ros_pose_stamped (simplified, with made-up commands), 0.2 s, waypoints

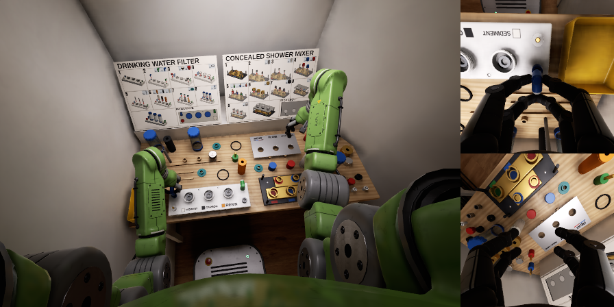R 511 -340 220, 0 0 -100, 63 78 0, 58, tips 18 -37 147, 18 37 147, -18 37 147, -18 -37 147. L 411 202 79, 5 0 -100, 2 100 0, 12, tips 18 13 146, 18 -14 146, -18 -5 146, -18 5 145. Base. Camera 98 -9 839, 51 -6 -86, -12 -99 0
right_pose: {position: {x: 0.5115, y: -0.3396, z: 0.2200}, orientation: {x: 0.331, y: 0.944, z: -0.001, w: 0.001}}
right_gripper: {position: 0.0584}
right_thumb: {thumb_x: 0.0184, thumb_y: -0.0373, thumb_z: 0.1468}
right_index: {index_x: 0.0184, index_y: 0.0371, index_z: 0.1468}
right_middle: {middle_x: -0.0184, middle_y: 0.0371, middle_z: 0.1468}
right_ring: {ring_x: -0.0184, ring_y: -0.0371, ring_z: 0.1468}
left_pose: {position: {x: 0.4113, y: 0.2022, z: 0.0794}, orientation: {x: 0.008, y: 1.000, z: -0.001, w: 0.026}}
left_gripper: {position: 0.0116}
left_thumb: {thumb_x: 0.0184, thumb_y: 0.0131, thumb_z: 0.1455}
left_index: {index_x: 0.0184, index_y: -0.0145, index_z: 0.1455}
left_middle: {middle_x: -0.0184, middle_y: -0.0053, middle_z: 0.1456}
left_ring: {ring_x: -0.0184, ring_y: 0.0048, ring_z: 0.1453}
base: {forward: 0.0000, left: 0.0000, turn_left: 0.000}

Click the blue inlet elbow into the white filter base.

right_pose: {position: {x: 0.5119, y: -0.3394, z: 0.2201}, orientation: {x: 0.331, y: 0.944, z: -0.001, w: 0.001}}
right_thumb: {thumb_x: 0.0184, thumb_y: -0.0376, thumb_z: 0.1468}
right_index: {index_x: 0.0184, index_y: 0.0375, index_z: 0.1468}
right_middle: {middle_x: -0.0184, middle_y: 0.0375, middle_z: 0.1468}
right_ring: {ring_x: -0.0184, ring_y: -0.0375, ring_z: 0.1468}
left_pose: {position: {x: 0.4104, y: 0.2019, z: 0.0760}, orientation: {x: 0.008, y: 1.000, z: -0.001, w: 0.027}}
left_gripper: {position: 0.0001}
left_thumb: {thumb_x: 0.0185, thumb_y: -0.0045, thumb_z: 0.1374}
left_index: {index_x: 0.0174, index_y: 0.0097, index_z: 0.1352}
left_middle: {middle_x: -0.0184, middle_y: 0.0186, middle_z: 0.1317}
left_ring: {ring_x: -0.0184, ring_y: -0.0189, ring_z: 0.1314}
base: {forward: -0.0001, left: -0.0001, turn_left: 0.000}
